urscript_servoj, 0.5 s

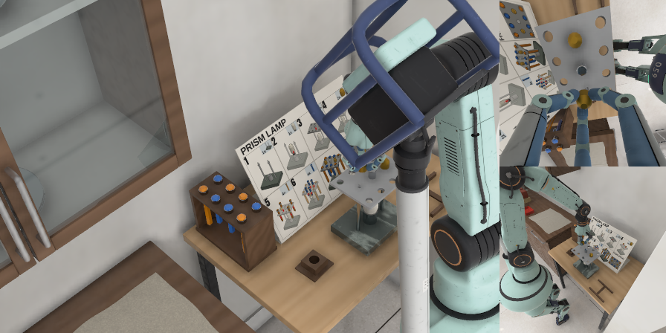R joints 8 1 125 0 46 -152, 343 -51 1027, 1 -1 -100, -81 59 -1, 17, tips 0 -15 146, 15 9 146, -15 9 146. Torso joints 280. Base. Camera -539 819 2231, 61 -38 -70, -59 -80 -9
servoj([0.1386, 0.0216, 2.1844, 0.0083, 0.7971, -2.6567])
rq_move(224)
set_thumb([0.000, -0.015, 0.146])
set_index([0.015, 0.009, 0.146])
set_middle([-0.015, 0.009, 0.146])
set_torso([0.280])
set_base([0.000, 0.000, 0.0000])

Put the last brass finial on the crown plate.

servoj([0.1102, 0.0370, 2.2194, 0.0260, 0.7541, -2.6969])
rq_move(250)
set_thumb([0.000, 0.000, 0.138])
set_index([-0.003, 0.000, 0.135])
set_middle([0.005, -0.004, 0.133])
